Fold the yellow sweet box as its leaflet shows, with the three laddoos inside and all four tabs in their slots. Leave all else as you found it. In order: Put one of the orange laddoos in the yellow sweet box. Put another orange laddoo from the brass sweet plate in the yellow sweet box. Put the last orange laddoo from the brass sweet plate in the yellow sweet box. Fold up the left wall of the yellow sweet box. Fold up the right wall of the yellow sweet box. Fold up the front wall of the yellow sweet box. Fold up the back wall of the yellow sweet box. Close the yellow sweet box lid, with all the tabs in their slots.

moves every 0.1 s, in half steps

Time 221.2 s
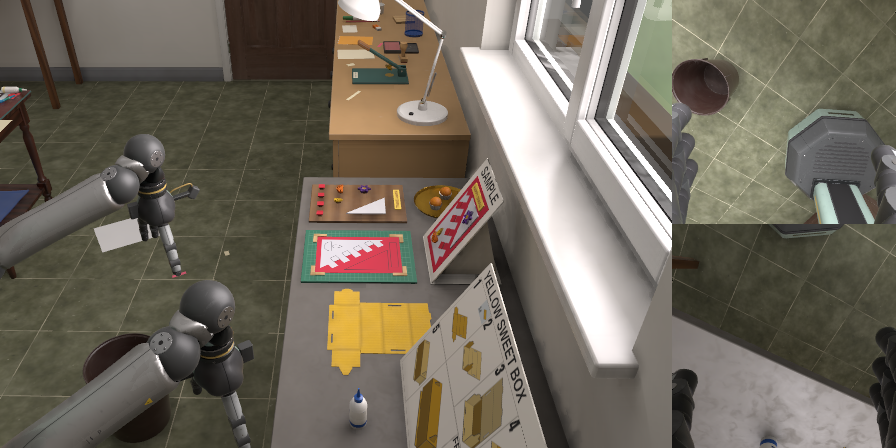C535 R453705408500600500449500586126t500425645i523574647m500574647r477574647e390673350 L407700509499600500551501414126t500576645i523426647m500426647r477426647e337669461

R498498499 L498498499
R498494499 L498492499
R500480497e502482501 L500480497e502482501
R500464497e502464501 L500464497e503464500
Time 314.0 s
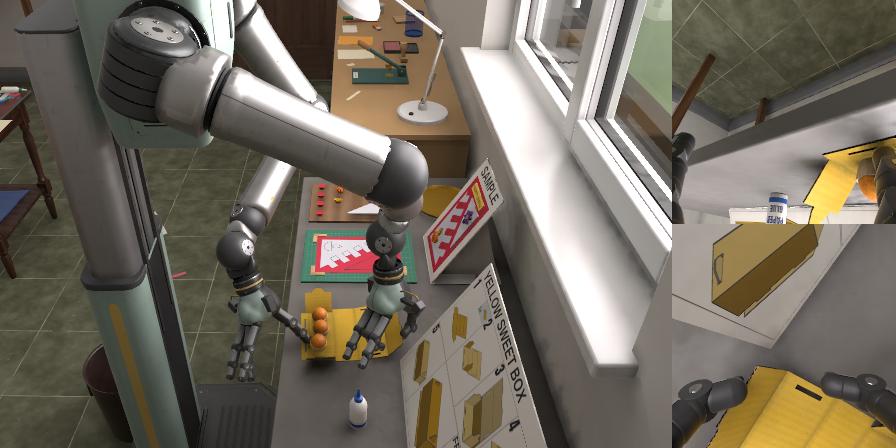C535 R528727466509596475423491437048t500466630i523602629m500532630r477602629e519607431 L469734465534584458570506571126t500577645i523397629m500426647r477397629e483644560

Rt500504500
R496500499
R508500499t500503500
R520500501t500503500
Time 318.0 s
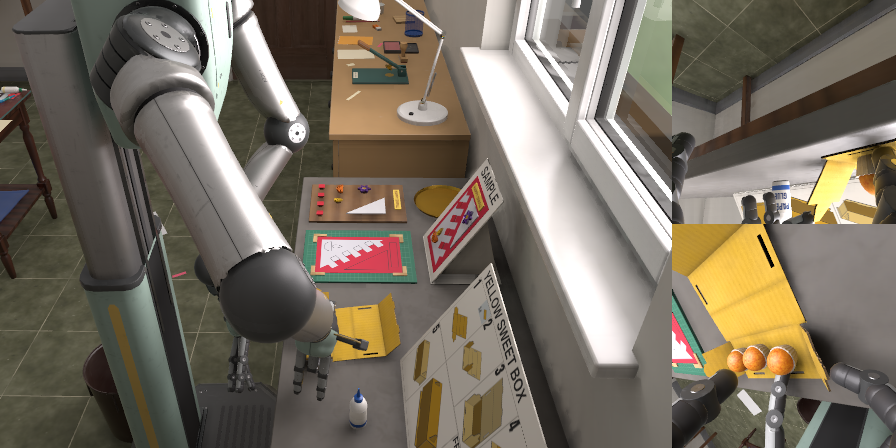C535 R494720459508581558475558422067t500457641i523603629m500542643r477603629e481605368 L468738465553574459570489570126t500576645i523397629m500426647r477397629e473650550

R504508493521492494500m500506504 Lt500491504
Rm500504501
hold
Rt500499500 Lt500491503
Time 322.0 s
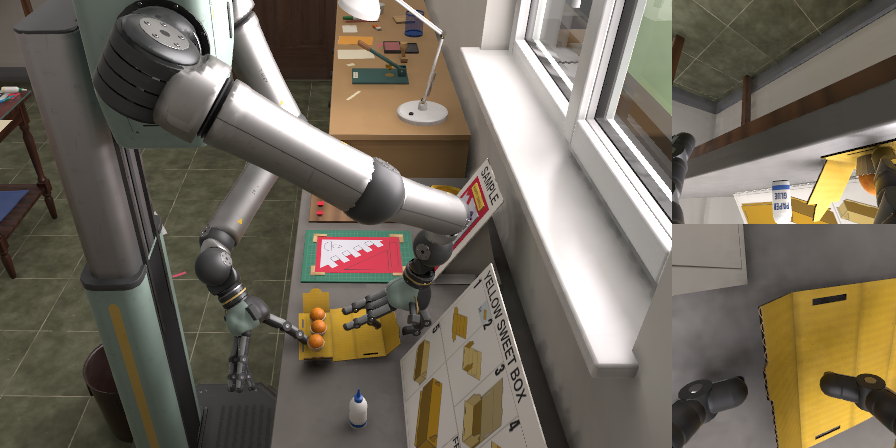C535 R528733480469595498405469495047t500466629i523601631m500531631r477601631e512619439 L468738465553574459570489570126t500576645i523397629m500426647r477397629e473650550

hold
Rm500495500 Lt500491503
Rt500504500m500495500
Rt500506500m500495500
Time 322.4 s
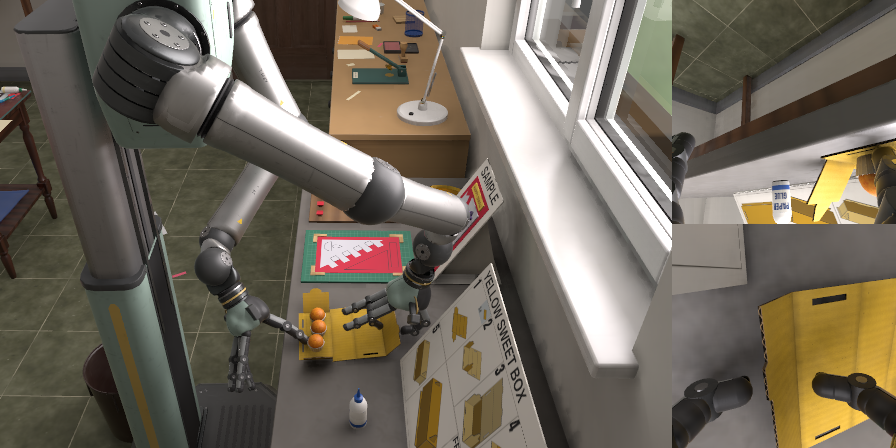C535 R528733480469595498405469495038t500470629i523600631m500526631r477600631e512619439 L468738465553574459570489570126t500576645i523397629m500426647r477397629e473650550

Rm500495500
Rm500495500
Rt500503499m500495500
Rt500503499m500495500
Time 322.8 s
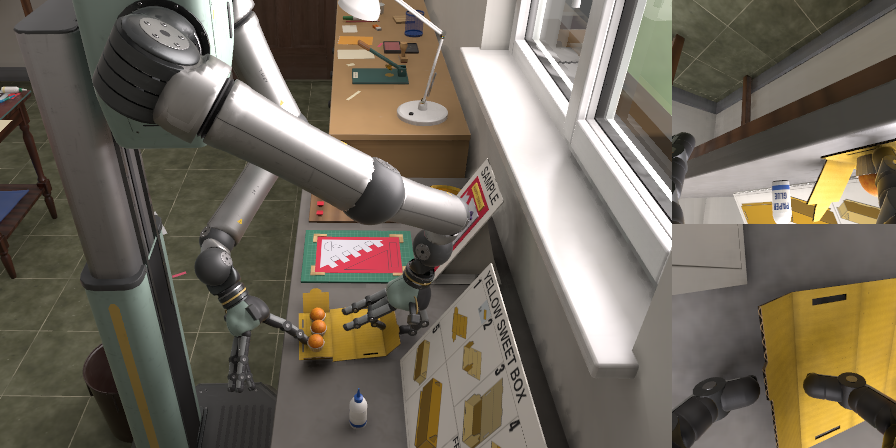C535 R528733480469595498405469495027t500475630i523600631m500520631r477600631e512619439 L468738465553574459570489570126t500576644i523397629m500426647r477397629e473650550

Rt500503500m500495500
Rt500504500m500495500
Rt500504500m500495500 Lt500490504
Rt500505500m500495500
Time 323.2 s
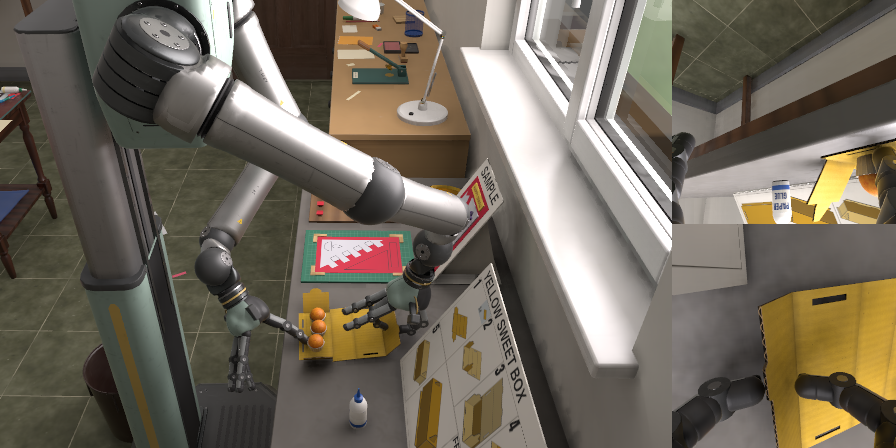C535 R528733480469595498405469495020t500478629i523600631m500515631r477600631e512619439 L468738465553574459570489570126t500576644i523397629m500426647r477397629e473650550

Rt500505500m500495500
Rt500505500m500495500
Rt500505499m500495500
Rt500505499m500495500
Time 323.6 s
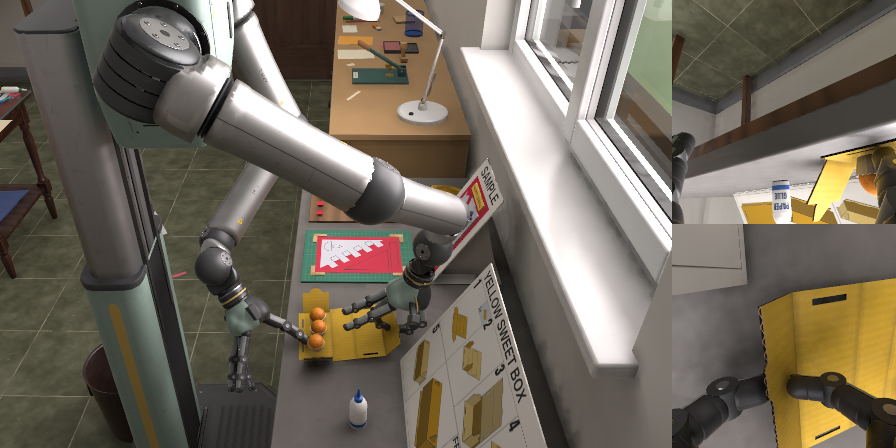C535 R528733480469595498405469495008t500483630i523600631m500509631r477600631e512619439 L468738465553574459570489570126t500576645i523397629m500426647r477397629e473650550

Rt500505499m500495499
Rt500505500m500497500
Rt500501499i500502498m500496498r500502498
Rt500503497i500499500m500492494r500499500
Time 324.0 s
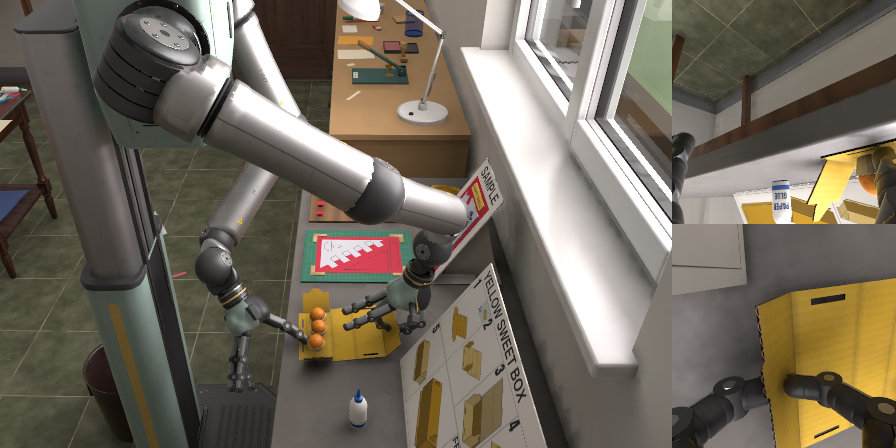C535 R528733480469595498405469495003t500487630i523600631m500507632r477600631e512619439 L468738465553574459570489570126t500576645i523397629m500426647r477397629e473650550

Rt500505495i500496503m500487491r500496503
Ri500494505m500487491r500494505
Rt500507496i500495504m500486491r500495504
Ri500496503r500496502 Lt500489505
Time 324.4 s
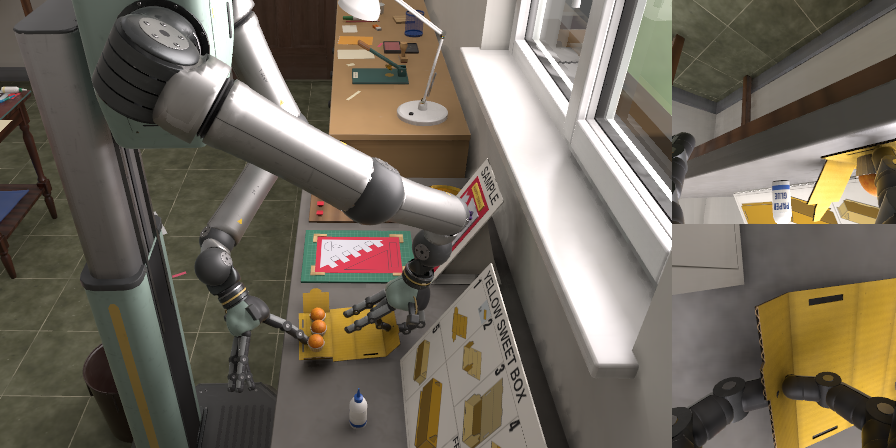C535 R527733480469595498405469495001t500487628i523593637m500506631r477593637e512619439 L468738465553574458570489570126t500576645i523397629m500426647r477397629e473650550

Rr500497502
Ri500497502
Rr500494503 Lt500489504
Rt500505497r500495503
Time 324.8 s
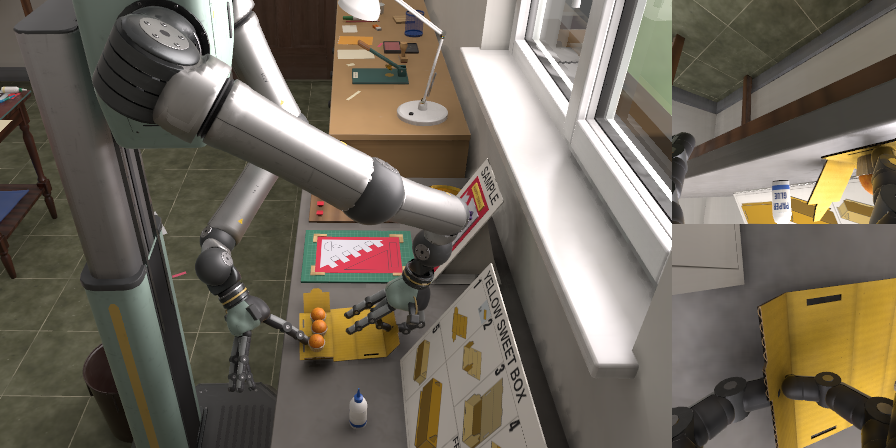C535 R528733480469595498405469495000t500488628i523589640m500506631r477589640e512619439 L469738465553574458570489570126t500576645i523397629m500426647r477397629e473650550

hold
R503496500i500499501r500495502
R501492498501500496500 Lt500490504
R498484499501500490500
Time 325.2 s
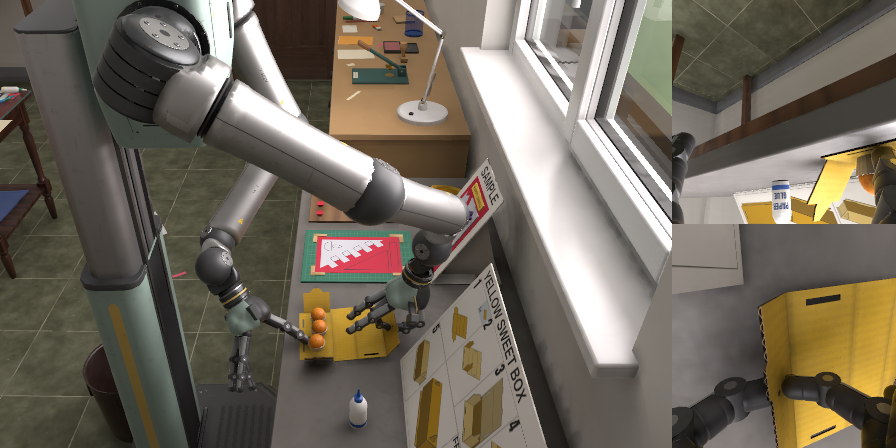C535 R527732480470595499405470495000t500488628i523589640m500506631r477582643e512619438 L469738465553574458570489570126t500576645i523397629m500426647r477397629e473650550

R496480499500500487500r500496502
R493478499500500487500
R491476498502500486500
R490474499501500483500
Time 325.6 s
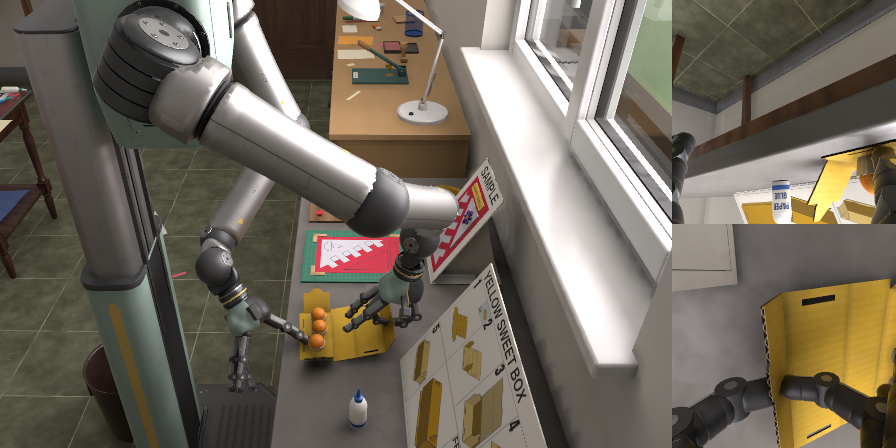C535 R526728480479598499402479495000t500488628i523587641m500505631r477578645e513617428 L469738465553574458570489570126t500576645i523397629m500426647r477397629e473650550

R487472500501500483500 Lt500491503
R484470500501500480500
R480468499501500477500
R476468498501500477500
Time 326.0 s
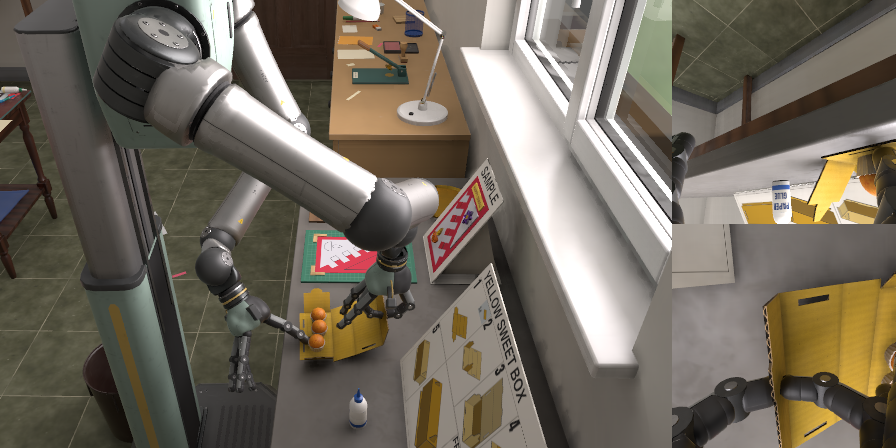C535 R522722480494600499400494495000t500488628i523587641m500505630r477578645e512615418 L469738465553574458570489570126t500577645i523397629m500426647r477397629e473650550

R471468497501500477500
R466468497502500476500
R460470498502500476500 Lt500490504
R457472498501500477500
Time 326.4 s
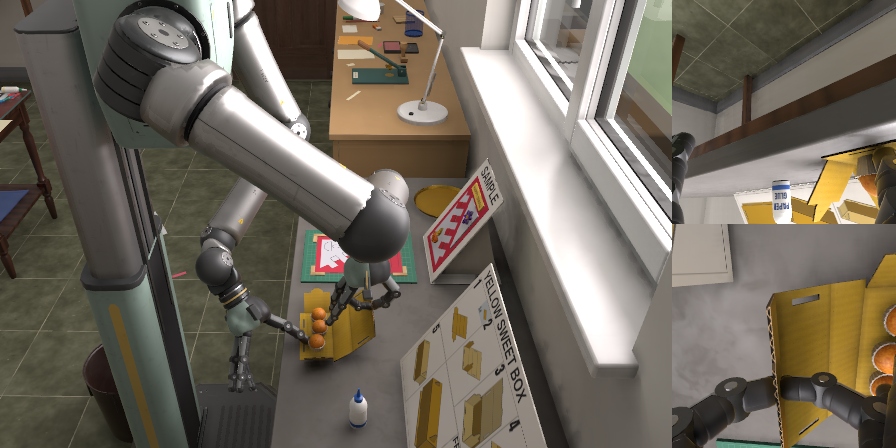C535 R516715479512599501401512495000t500489627i523587641m500503630r477578645e511615411 L469738465553574458570489570126t500577644i523397629m500426647r477397629e473650550

R454476498501500477500e497504495
R452482499500500479500
R454488498501500483500 Lt500489504
R456494497502498486500
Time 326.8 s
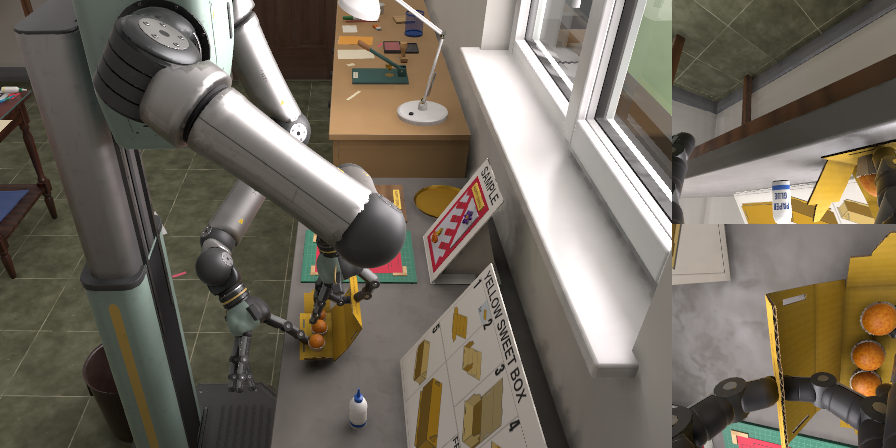C535 R507711479527596502404527495000t500488627i523587641m500503630r477578645e510616411 L469738465553574458570489570126t500577644i523397629m500426647r477397629e473650550

R459496497500498487500
R463498498498500490500
R476502498498500496500
R490504499
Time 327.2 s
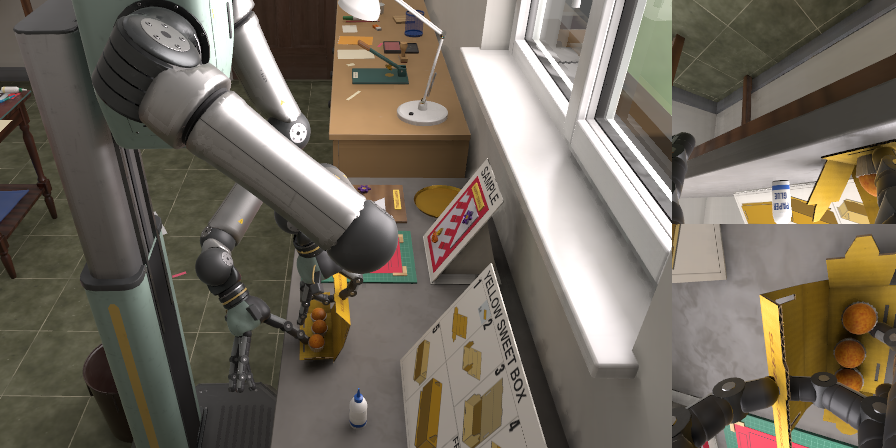C535 R501710478535594502406535495000t500487627i523587641m500504630r477578645e508620413 L469738465553574458570489570126t500577645i523397629m500426647r477397629e473650550

hold
hold
R503504500t500503500m500494496
R507506501499498504500t500500501i500501500m500499500 Lt500489504
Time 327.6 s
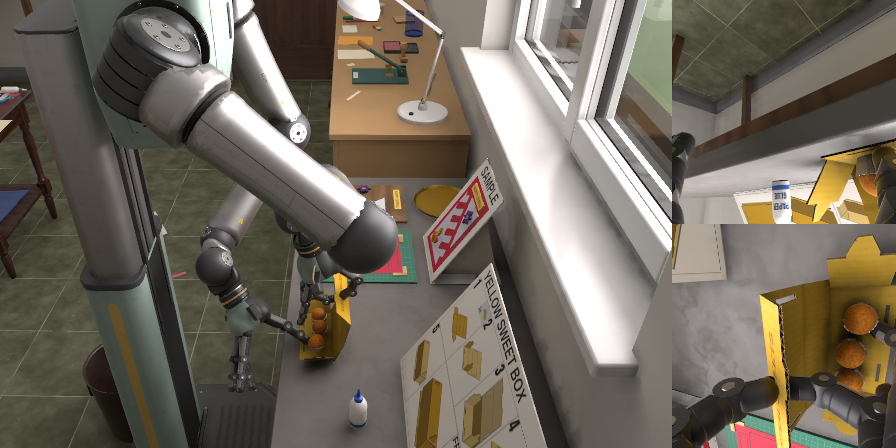C535 R501710478535594502406535495000t500487627i523587641m500504631r477578645e508620413 L469738465553574458570489570126t500577645i523397629m500426647r477397629e473650550

R511506499499496507500t500499500m500501500
R514506499499496507500m500500499
R517506496499496507500 L499512502495500503500
R518506494498494509500i500499501 L499516502494500498500e481508507
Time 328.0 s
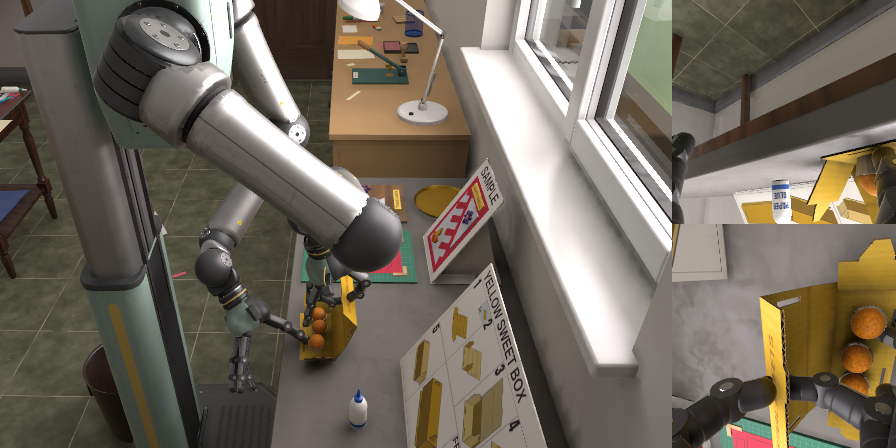C535 R505711478530595503405530492001t500486627i523587641m500505630r477578645e509617410 L469739465555573459570487570126t500576645i523397629m500426647r477397629e473650549

R516510493498486512500t500497500i500500501m500503500 L497516503494502495500e474510509
R516512493497480513500t500498500i500499501m500502500 L499514504495502496500e475510508
R519514487497476516500t500495500i500501500m500506500r500502499 L499514502495500496500e476510506
R521514484497474519500t500498500i500505497m500503500r500508496 L499514502495500496500e473510504
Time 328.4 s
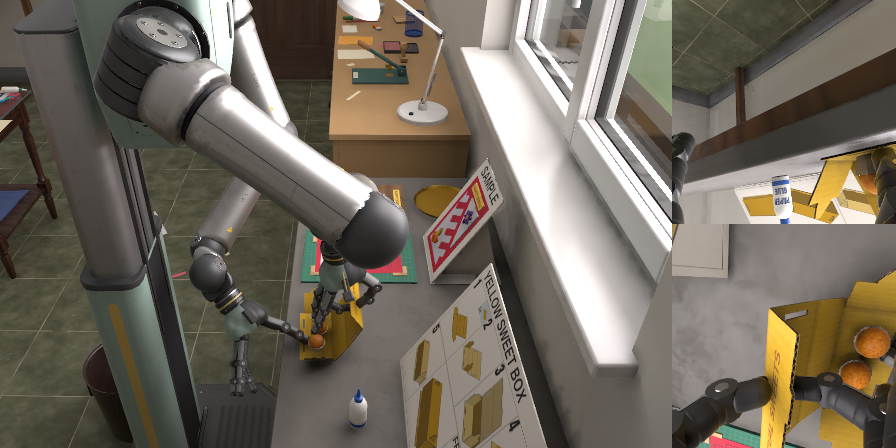C535 R509714476519598504405519476008t500482628i523587641m500508630r477578645e510613407 L469740465560568459569481570126t500576645i523397629m500426647r477397629e466653547

R522514480496472517500t500495500i500507495m500507500r500512494 L499514502494500495500e473508504
R522516477494470516500t500497500m500504500r500513492 L499514502494500495500e473508504
R522520477494470516500t500493501i500507495m500507500r500513492 L499514502497502495500e475508502
R525524477494470516500t500496501i500508493m500504500r500511492 L497514503497502495500e476508504
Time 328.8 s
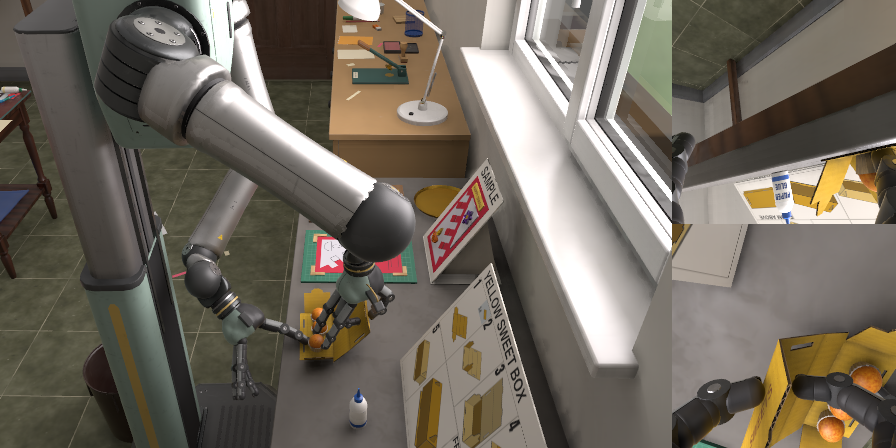C535 R514718470505600503411506455019t500477628i523595636m500514630r477594636e512609405 L469741465566563459567476570126t500576645i523397629m500426647r477397629e459654546

R528526476493470515500t500493501i500508494m500506500r500509493 L499512502e488504505
R529528478493470512500t500490500m500508500r500505496
R525530479491474511500t500491502m500510500
R519528487492478509500t500491502i500504496m500511500
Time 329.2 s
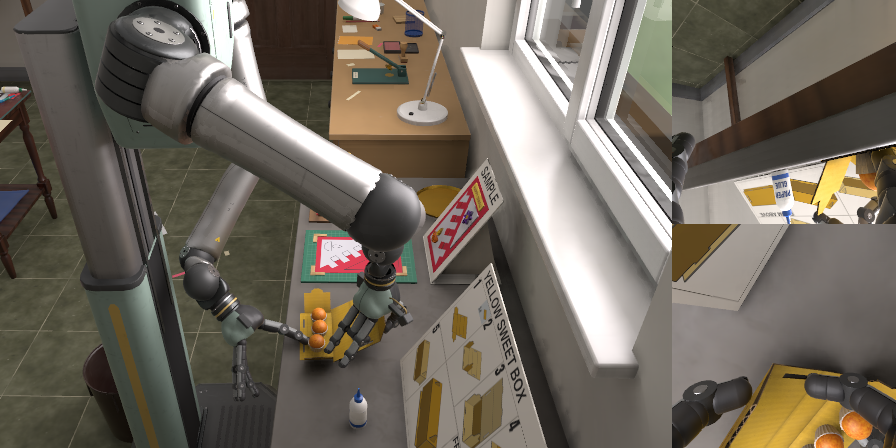C535 R519724466496600497422495437037t500469629i523599633m500523630r477600632e514608409 L469741465567562459567474570126t500576645i523397629m500426647r477397629e457655545

R511516493496486505500t500493504i500504496m500510500r500504497
Rt500496503m500507500
Rt500499501
Rt500502499 Lt500489505
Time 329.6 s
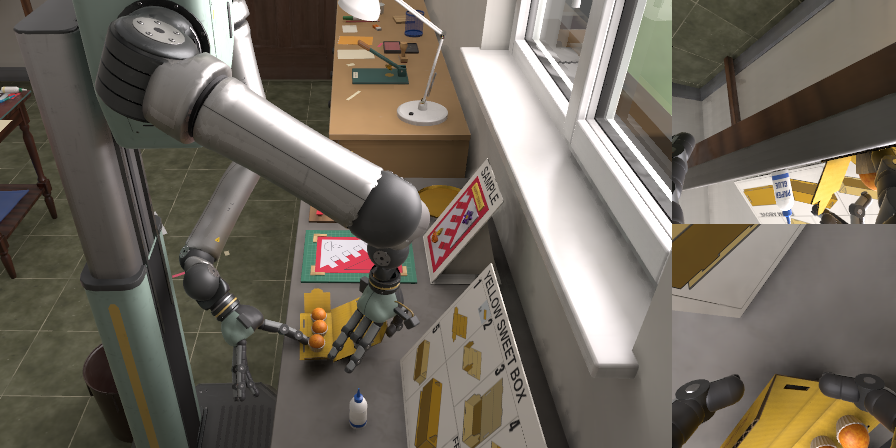C535 R520726465495600496425493434050t500464632i523599633m500531630r477602629e514608412 L469741465567562459567474570126t500576645i523397629m500426647r477397629e457655545

R498500499499500502500t500503497
R498506499490502512500
R498512499482506521500
R497510503478508526500 Lt500488504
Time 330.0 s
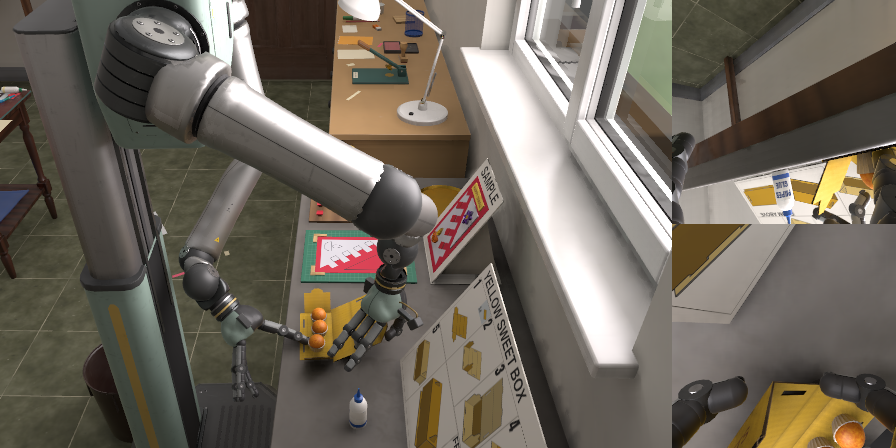C535 R520728464484598487425479438047t500467629i523599633m500531630r477603629e516610418 L469741465567562459567474570126t500577645i523397629m500426647r477397629e457655545

R492508504477506528500
R485504503481504523500
R477502502485504518500 Lt500489504
R476494501488502511500
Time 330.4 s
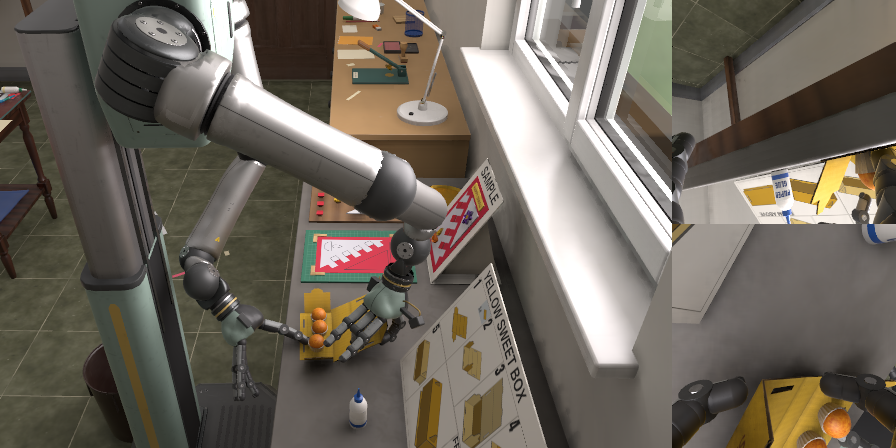C535 R516728465468591476428460444047t500467629i523599633m500531630r477603629e516614434 L469741465567562459567474570126t500576645i523397629m500426647r477397629e457655545

R479488500
R481484497503498497500 Lt500490504
R481480495506496492500
R480478496512494486500
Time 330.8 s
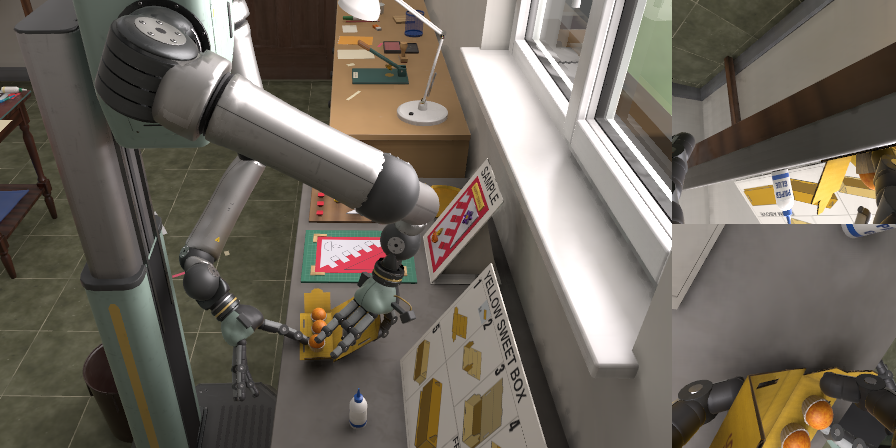C535 R512725465471593477428463442047t500467629i523599633m500531630r477603629e516612430 L469741465567562458567474570126t500576645i523397629m500426647r477397629e457655545

R480478496515492482500t500498503m500503503 L499508502
R478476495520488480500t500497503
R474476494522486477500t500497503
R470480493522486477500t500496504m500503504
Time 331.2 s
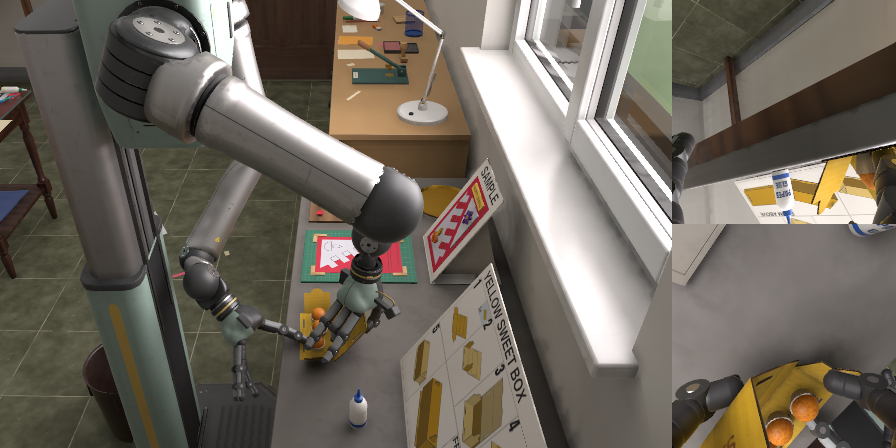C535 R508720464489599489429485431054t500463632i523599633m500534633r477603629e515608414 L469741465567562458567474570126t500576645i523397629m500426647r477397629e457655545

R470484493525484477500t500498503m500501502e482480422
R472488490526484478500t500494506m500504506e471484416
R473492488528486482500t500497504m500500501
R473496485530486483500m500503505
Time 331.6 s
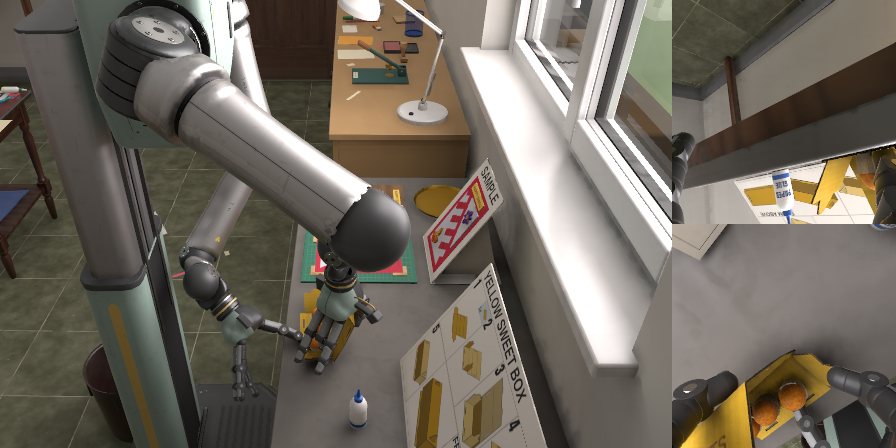C535 R502718462504599509437510423062t500458638i523599633m500537638r477603629e509605396 L469741465567562458567475570126t500576645i523397629m500426647r477397629e457655545

R476498485531484484500t500502499m500500501
R479502488531484484500t500502500m500504505
R481506489531486484500t500506497m500501501e413508414
R482508490531486484500t500505500m500504505
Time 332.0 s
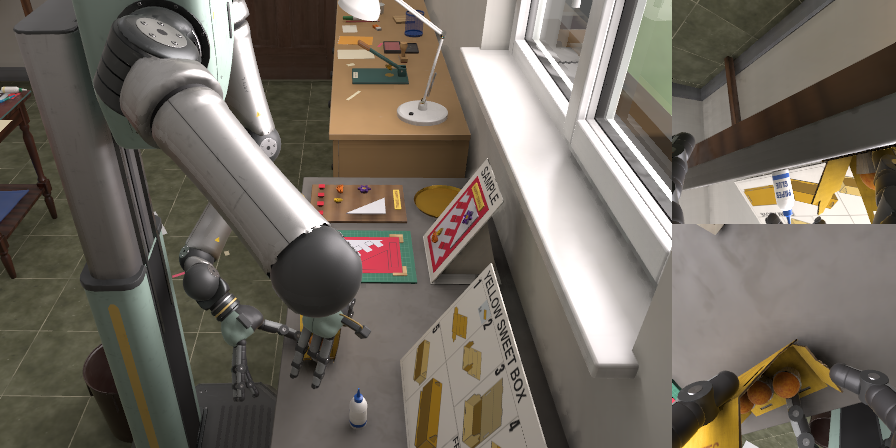C535 R498718460513594532447534422063t500460638i523599633m500540641r477603629e494605377 L469741465567562459567474570126t500577645i523397629m500426647r477397629e457655545

R485512490533484486500t500505499m500500501e426508446
R490516494533484486500t500501505m500504505e438510461
R491516495532486487500t500497506m500506503e455510476 Lt500489504
R495510496521490491500t500492507m500509503
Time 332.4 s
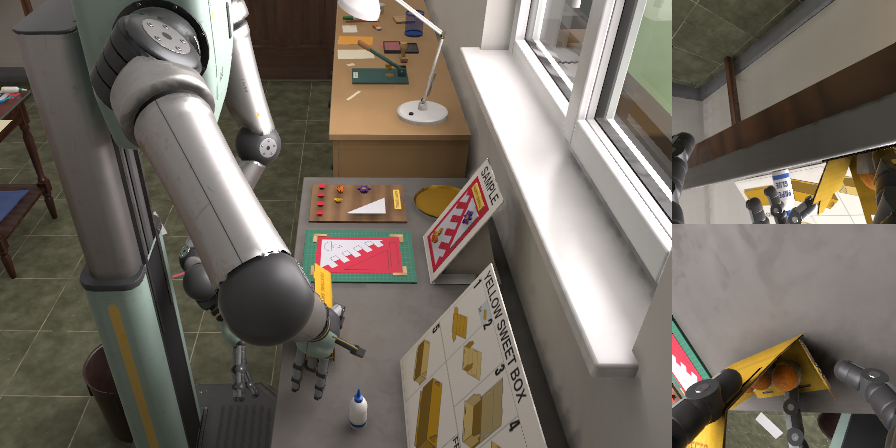C535 R496721459517583553460555427070t500459642i523599633m500546646r477603629e481606368 L469741465567562459567474570126t500577645i523397629m500426647r477397629e457655545

Rt500487505m500509501
Rt500486503
Rt500487502
Rt500490501
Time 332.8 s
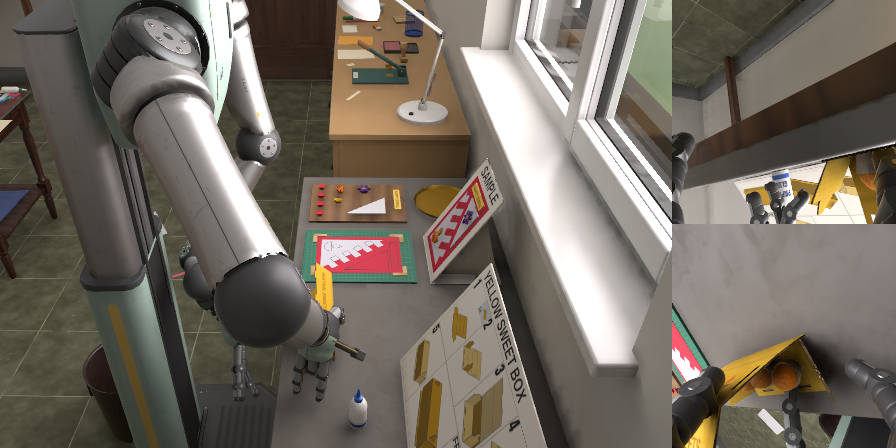C535 R496721459517582554461556427092t500444646i523599633m500553647r477603629e480607368 L469741465567562459567474570126t500576645i523397629m500426647r477397629e457655545

R499500502t500493500
Rt500496499
Rt500499499
Rt500500499
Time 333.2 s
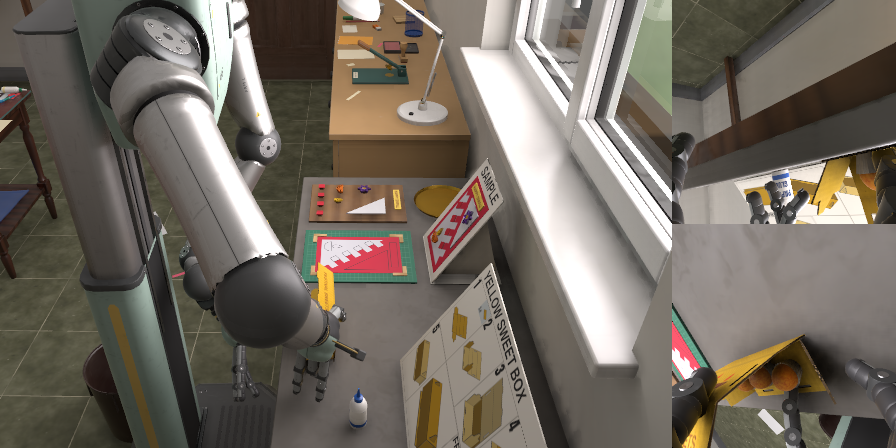C535 R496721459517582554461556427096t500440646i523599633m500554647r477603629e480607368 L469741465567562459567474570126t500576645i523397629m500426647r477397629e457655545

Rt500501499
R499500507t500502499
R500498516500498503500t500503499
R500498521500496506500
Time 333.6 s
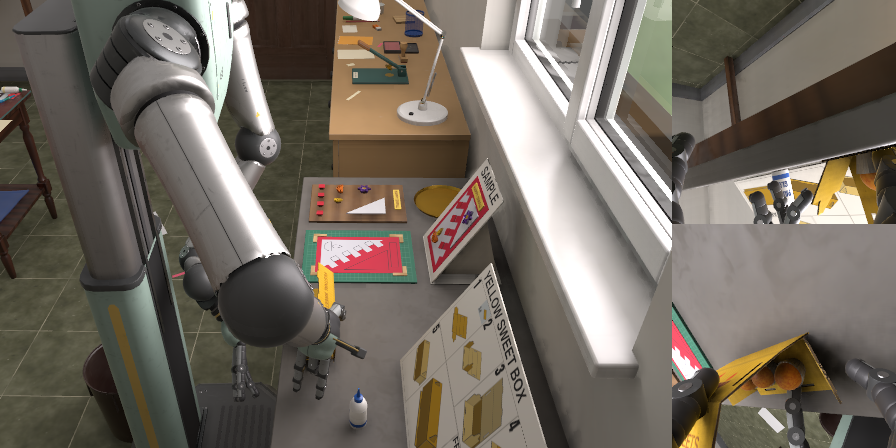C535 R496721461515582555461556427094t500442645i523599633m500554647r477603629e481607368 L469741465567562459567474570126t500577645i523397629m500426647r477397629e457655545

R501498524501494508500t500503500 Lt500489504
R498498524499494510500
R497496526499496510500
R494496526501500508500
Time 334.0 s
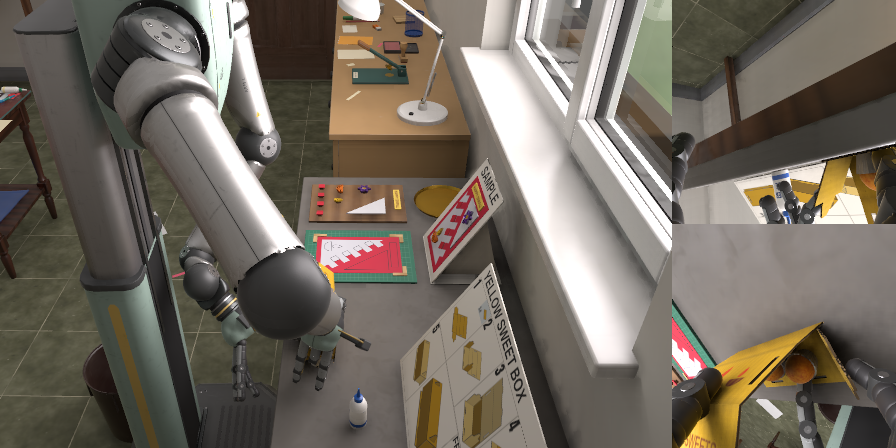C535 R496721466508583555459553426092t500444645i523599633m500554647r477603629e486608372 L469741465567562459567474570126t500576645i523397629m500426647r477397629e457655545

R492498525501502508500 Lt500489504
R489500522505504504500t500502500m500496500
R487500518505508497500t500508501i500502498m500487500r500496504
R484500510504504493500t500517501i500499501m500474499r500494505
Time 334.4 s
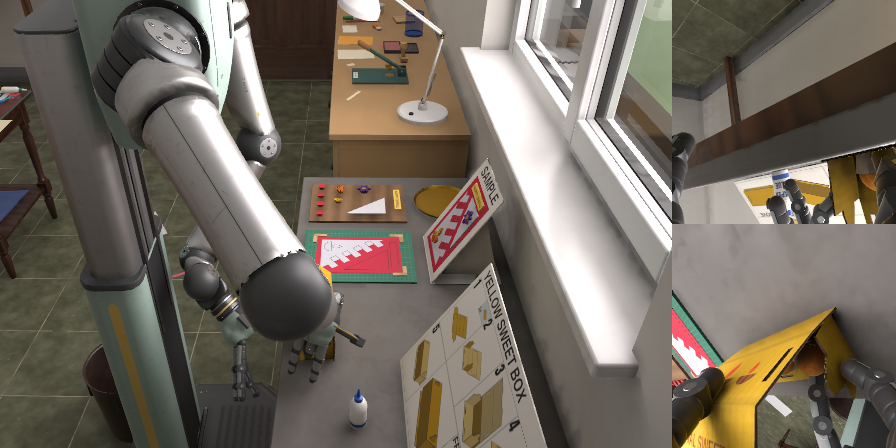C535 R494721470509581557456555429082t500447645i523598633m500547647r477601630e486610373 L469741465567562459567474570126t500576645i523397629m500426647r477397629e457655545

R484498507503494490500t500523499i500496503m500466496r500494505
R482500506502486488500t500516499i500495504m500479497r500494505
R481500507502482488500t500510499i500494504m500493499r500494504
R481502507499478492500t500501500i500499501m500504501r500498501
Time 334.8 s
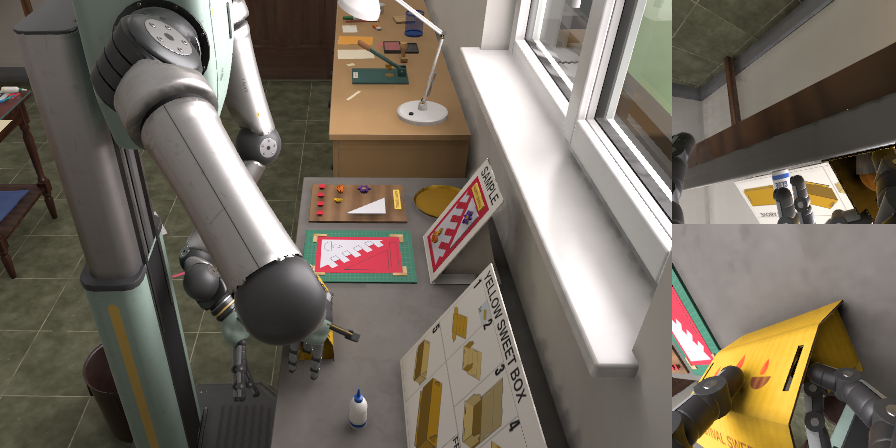C535 R491721471510580560468559426046t500461645i523592638m500525645r477594637e484611373 L469741465567562459567474570126t500576645i523397629m500426647r477397629e457655545

R481502507497472497500t500497500i500503498m500507500r500503498
R485502508494470500500t500497500m500504496 Lt500488504
R491504508493472502500m500502497
R496504505493480502500t500498500i500501499m500502499
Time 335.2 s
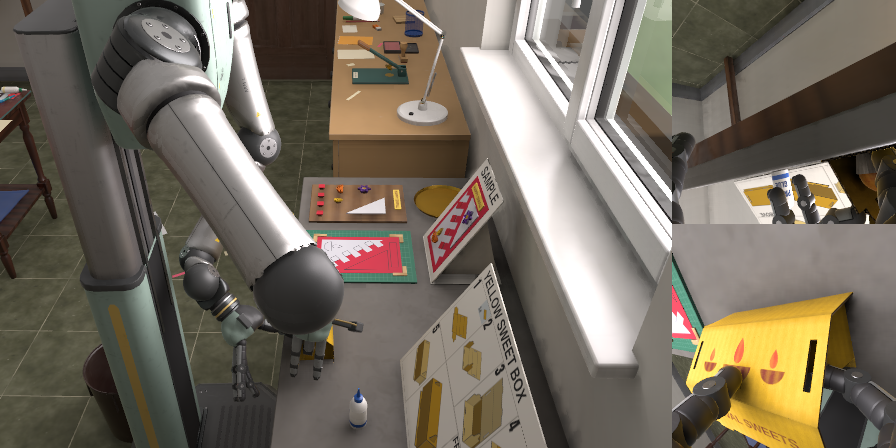C535 R489722472498582557483556419053t500459645i523596635m500530642r477598633e489610376 L469741465567562459567474570126t500576645i523397629m500426647r477397629e457655545

Rt500497500m500503502
Rt500495501m500503504
Rt500495501
Rm500501502
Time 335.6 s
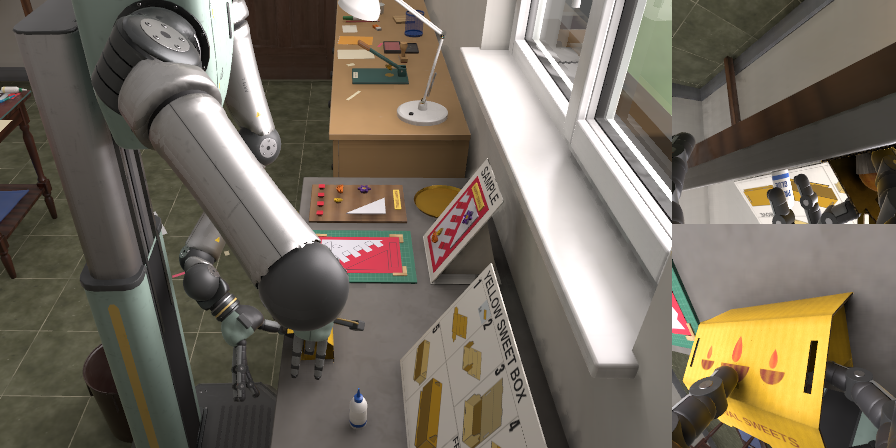C535 R488722472497583556484555418061t500455646i523594637m500534646r477598633e491610377 L469741465567562459567474570126t500576644i523397629m500426647r477397629e457655545

Rt500497500 Lt500488505
hold
hold
hold
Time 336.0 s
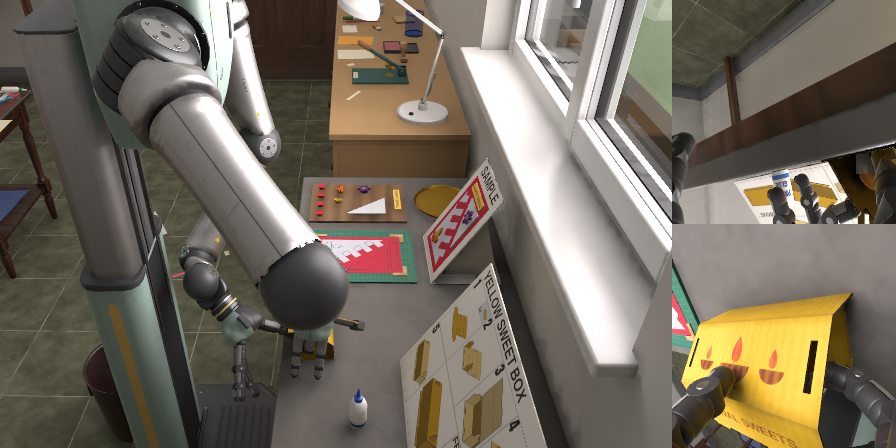C535 R489722472497583556484555418063t500453646i523594637m500534646r477598633e491610377 L469741465567562459567474570126t500576645i523397629m500426647r477397629e457655545

Rt500499500
Rt500499500
hold
Rt500498500
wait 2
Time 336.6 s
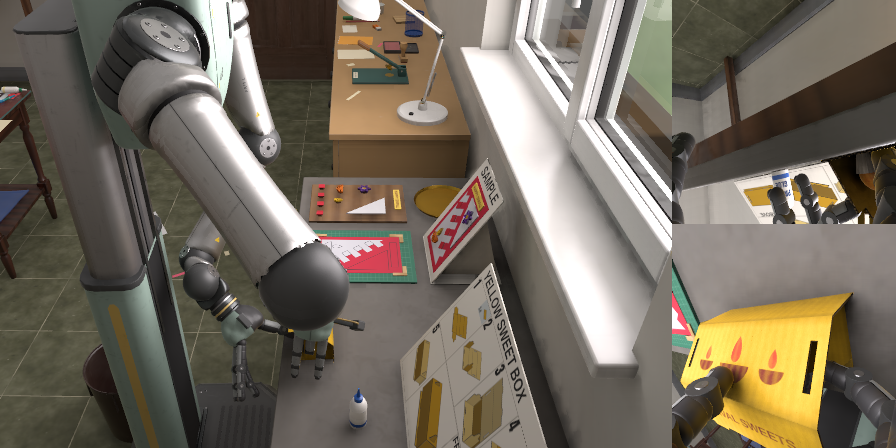C535 R489722472497583556484555418064t500452645i523594637m500534646r477598633e491610377 L469741465567562459567474570126t500576645i523397629m500426647r477397629e457655545

R497500503500498500500t500501501m500499499
R496498505t500498501m500501501
R496498507497498500500t500497501m500502501
R496500507494496500500t500496501
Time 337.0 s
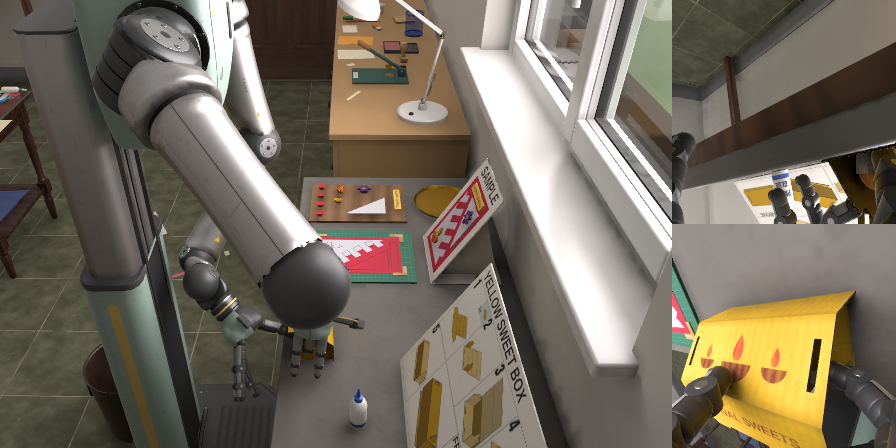C535 R488722473496583555485554417067t500451646i523594637m500535647r477598633e491610377 L469741465567562459567474570126t500576645i523397629m500426647r477397629e457655545

R496500507494496500500 Lt500489504
Rt500498500
hold
hold
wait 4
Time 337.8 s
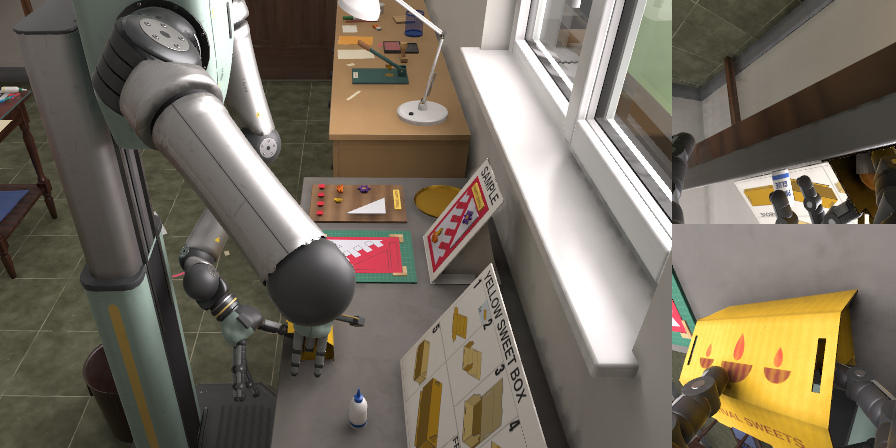C535 R488722473495584554486553416070t500449646i523594637m500536647r477598633e492610379 L469741465567562459567474570126t500576645i523397629m500426647r477397629e457655545

Rt500501500
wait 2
Rt500501500
R497500503497498500500t500502500m500499500
R498500506494498500500t500498500m500503500
R501498508492496501500t500502500m500499499
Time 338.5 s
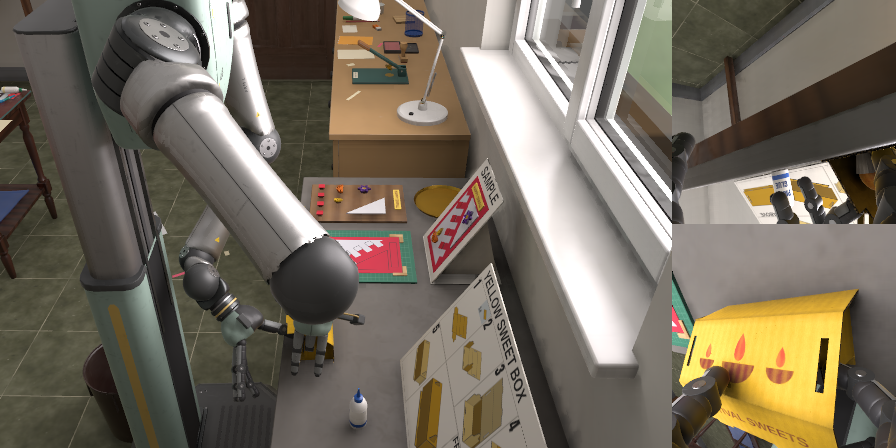C535 R488722474494585552487551415071t500449646i523594637m500537647r477598633e493610379 L469741465567562459567474570126t500576645i523397629m500426647r477397629e457655545

R501498508492496501500t500498500m500502500
R498498509492496501500t500490499i500505496m500511500r500502499
R498500506t500485499i500507494m500519500r500503497
Rt500484498i500507494m500522499r500503497
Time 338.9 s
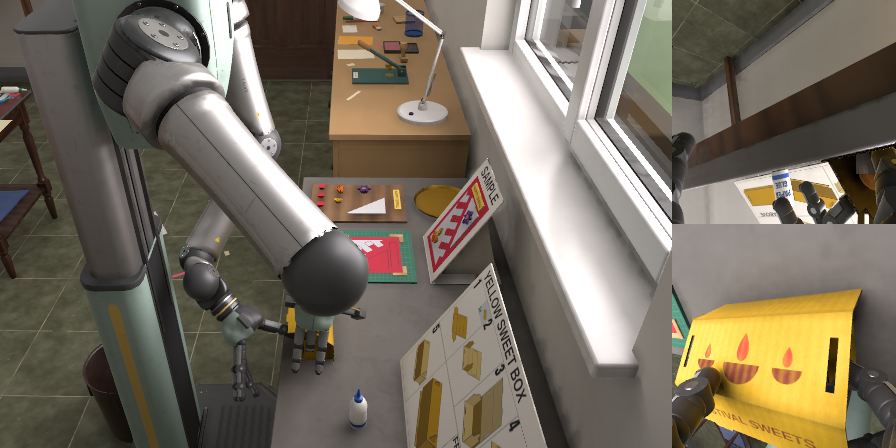C535 R488722475492587548489547412092t500440646i523597634m500550647r477599633e496610382 L469741465567562459567474570126t500576645i523397629m500426647r477397629e457655545

R499500502500500500500t500488497i500506494m500511499r500504496
Rt500492497i500504497m500503499r500503498
Rt500494498i500504496
Rt500496499m500499500r500504496
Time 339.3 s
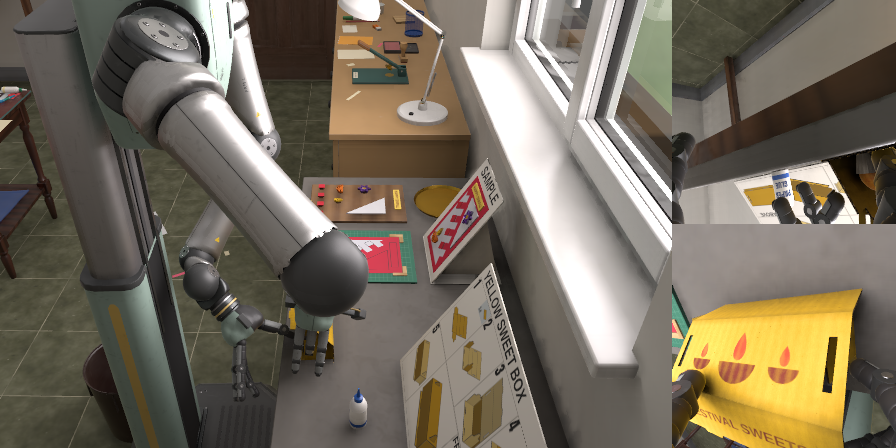C535 R488722475492587548488547413108t500431643i523600632m500556646r477600631e496610382 L469741465567562459567474570126t500576645i523397629m500426647r477397629e457655545

Rt500498500i500503497
Rt500500501r500502498
Rt500503501
R500498500501502498500t500504501
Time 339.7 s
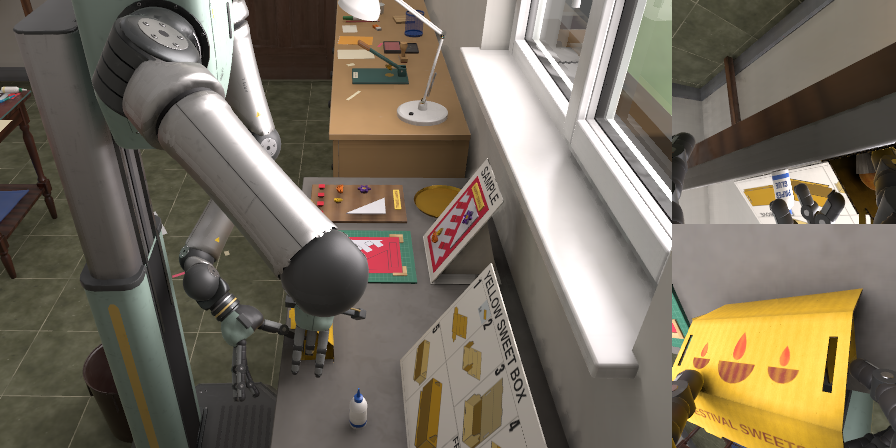C535 R488722475492587548488547413108t500430644i523602629m500556646r477602629e496610382 L469741465567562459567474570126t500576645i523397629m500426647r477397629e457655545

R502498501503506500500t500506501
R500500500503508500500t500506501
R501500498503508500500t500504501
Rt500506501
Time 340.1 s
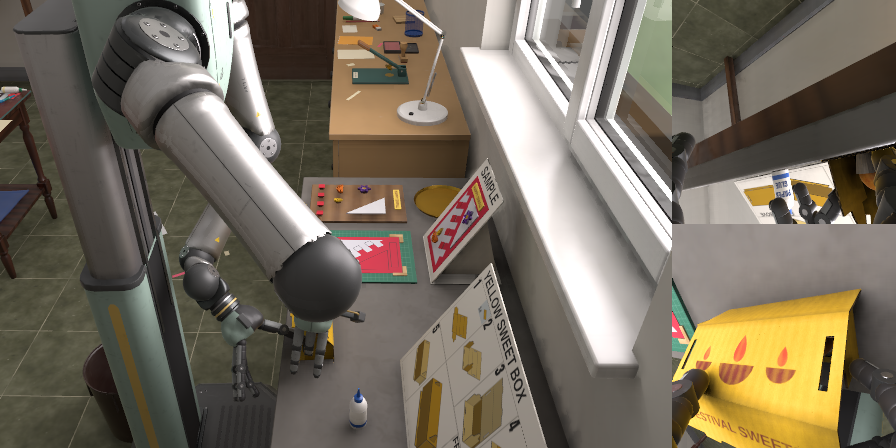C535 R488721474495586551484549415105t500434644i523602629m500556646r477603629e494610380 L469741465567562459567474570126t500576645i523397629m500426647r477397629e457655545

R500498503500502500500t500507500
hold
R499500502t500506500
Rt500506502i500498502m500489501r500498502
